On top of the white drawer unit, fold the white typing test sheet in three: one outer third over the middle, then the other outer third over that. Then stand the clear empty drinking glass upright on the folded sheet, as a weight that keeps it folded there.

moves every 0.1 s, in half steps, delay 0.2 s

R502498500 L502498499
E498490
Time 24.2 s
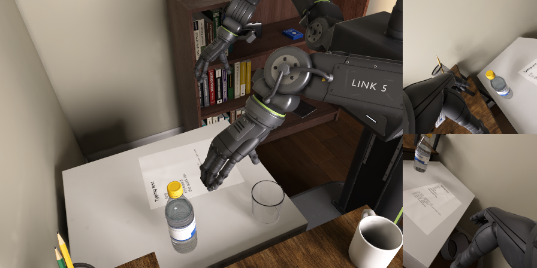C540 R500629470500600500408500461080t513490603i518589604m503590605r489590602l476588586e565567539 L507605348500600500592500540080t513510603i518411604m503410605r489410602l476412586e595561320

E493469
E487447
E486441
E489456
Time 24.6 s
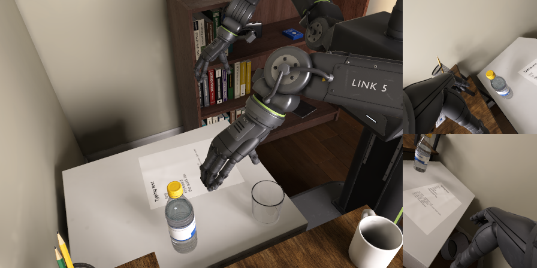C540 R500629470500600500408500461080t513490603i518589604m503590605r489590602l476588586e565567539 L507605348500600500592500540080t513510603i518411604m503410605r489410602l476412586e595561320

hold
hold
hold
hold
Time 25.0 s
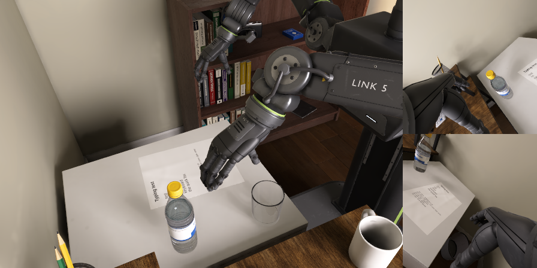C540 R500629470500600500408500461080t513490603i518589604m503590605r489590602l476588586e565567539 L507605348500600500592500540080t513510603i518411604m503410605r489410602l476412586e595561320

L502500500
hold
hold
R502492498e498494500 L502492500e500492500
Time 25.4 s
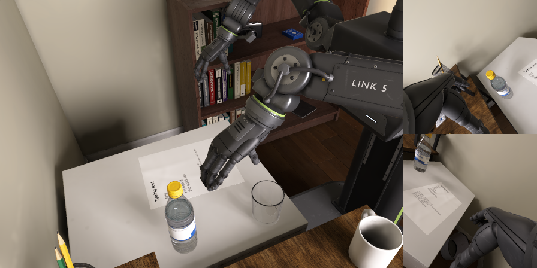C540 R500629470500600500408500461080t513490603i518589604m503590605r489590602l476588586e565567539 L507605348500600500592500540080t513510603i518411604m503410605r489410602l476412586e595561320

R502478498e498480500 L504478501e500478500
R502460498e498464500 L504458501e500464500
R502442500e502452500 L504442499e500452500
R504436501e502446500 L502436498e500448502
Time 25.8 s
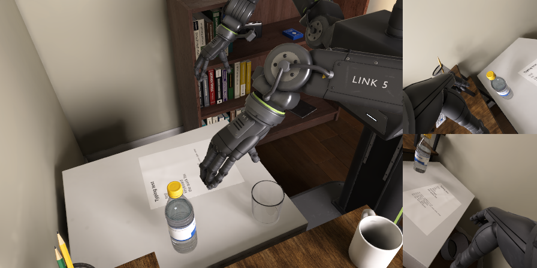C540 R500627470500600500408500461080t513490603i518589604m503590605r489590602l476588586e565566539 L507603348500600500592500539080t513510603i518411604m503410605r489410602l476412586e595560320

R504440501e500446500 L502440498e498446502
R502444500e498446500 L502444500e498446502
R502446500e498448500 L502446500e498448500
R502448500e498448500 L502448500e498448500
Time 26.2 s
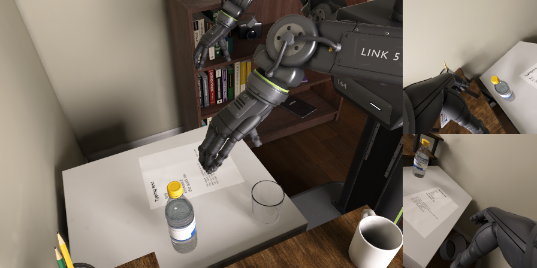C540 R501617470500600500408500461080t513490603i518589604m503590605r489590602l476588586e566557539 L507593348500600500592500539080t513510603i518411604m503410605r489410602l476412586e596552320

R502448498e498448500 L502448500e498448500
R502450498e496450499 L502450498e498450500
R502460498e494454501 L502460498e498452498
R502476500
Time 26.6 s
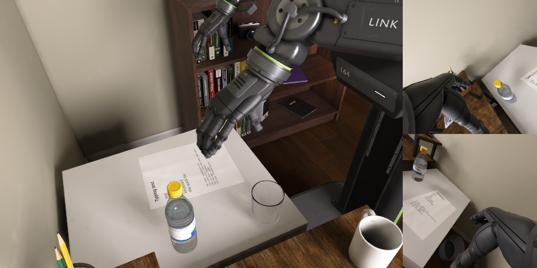C540 R500608470500600500408500461080t513490603i518589604m503590605r489590602l476588586e566548539 L507584348500600500592500539080t513510603i518411604m503410605r489410602l476412586e596542320

hold
hold
hold
hold
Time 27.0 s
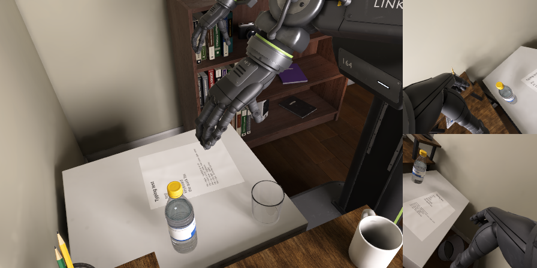C540 R500605470500600500408500461080t513490603i518589604m503590605r489590602l476588586e565542539 L507581348500600500592500539080t513510603i518411604m503410605r489410602l476412586e595536320

Rt500499500i500501500
Rt500494498i500507497m500504498r500502499
Rt498487493i500515491m500511494r500508496l500504497
Rt499483489i500517489m500517489r500515491l499508494
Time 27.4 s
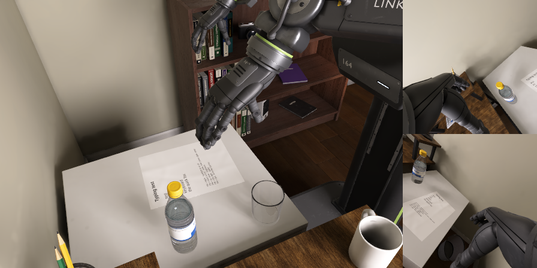C540 R500604470500600500408500461080t512489603i518589604m503590605r489590602l476588586e565542539 L507581348500600500592500539080t513510603i518411604m503410605r489410602l476412586e595536320

Rt500485488i500514489m500516488r500516489l498514488
Ri500510491r500510492l498515486
Ri500507493m500505496r500507494
Rt501499498i500502497r500504496l499505494
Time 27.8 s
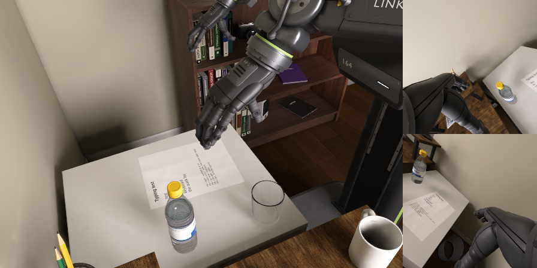C540 R500604470500600500408500461080t512471592i518607594m503607593r489606592l475598578e565542539 L507581348500600500592500539080t513510603i518411604m503410605r489410602l476412586e596536320

Ri500500499
Lt504498501i500498499
Lt528480501i501489495m500493499r500498499
Lt548454491i503481490m500483496r499490496l498497498
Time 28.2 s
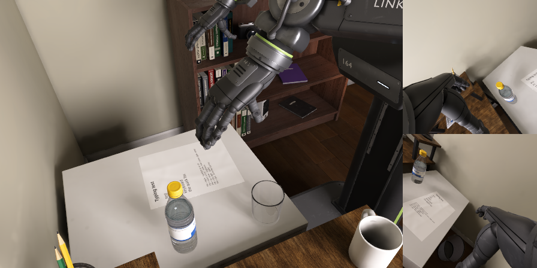C540 R500604470500600500408500461080t513469589i518610590m503610591r489611588l474605570e565542539 L507581348500600500592500539080t513510603i518411604m503410605r489410602l476412586e596536320

Lt544432474i504472480m500468486r497480490l495492494
Lt513426461m500470483r497477487l492486488
Lt487444468i502488488m500484490r497480485l492487487
Li501496495m500493493l495492491
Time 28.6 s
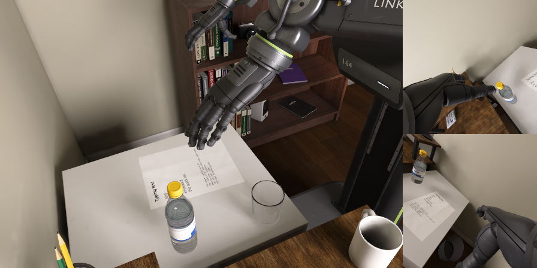C540 R500604470500600500408500461080t513469589i518610590m503610591r489611587l474605569e565542539 L507581348500600500592500540057t566457588i521388591m503385597r488395596l473408583e596536320

Lt489489494i501497497m500496496r499494494
Lt493496499
R500498500500500502500 Lt497498499r500499499l499498497
R486492499493502507500 Li500498497
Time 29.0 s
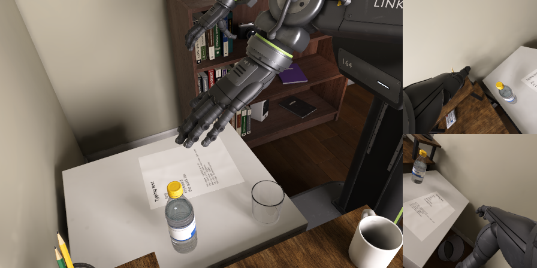C540 R500604470500600500408500461080t513469589i518610590m503610591r489611587l474605569e565542539 L507581348500600500592500539025t550414563i522382585m503372586r485379583l468399575e596536320

R460484497483504515500 Li500498497
R425474499471506525500 Lt501500500
R394466501459508535500 L502498500
R367460504449508544500
